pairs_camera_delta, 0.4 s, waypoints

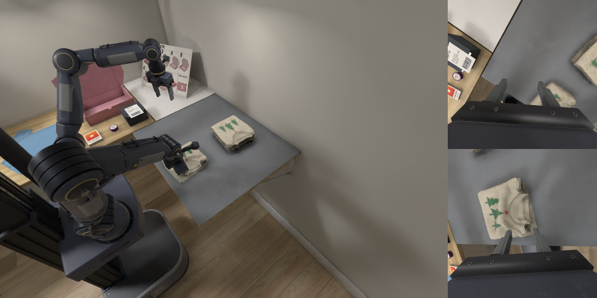R -181 73 900, 1 35 94, 51 80 -30, 44. L -286 -259 1030, 1 63 77, 93 28 -25, 66. Base. Camera 1582, -7 -68 -73

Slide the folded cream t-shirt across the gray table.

R: position x=-8 y=-43 z=+38 rotation rx=-11.4 ry=-0.4 rz=-3.9 | L: position x=+0 y=+0 z=+0 | base forward=+0 left=+1 turn_left=+0.0
